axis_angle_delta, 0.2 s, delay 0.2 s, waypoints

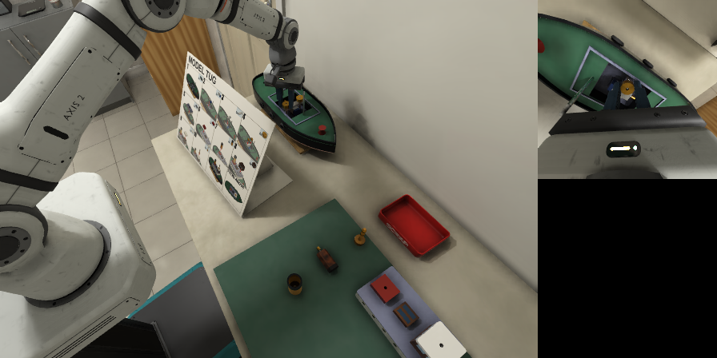R 720 163 105, 0 0 -100, -56 83 0, 23. Base. Camera 307 -386 675, 28 50 -82, 79 -60 -10

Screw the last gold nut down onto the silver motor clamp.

position: 0.2 0.0 0.0; rotation: 0.01 0.00 -1.00 50.9; gripper: 1.4
base: 0.0 0.0 0.0
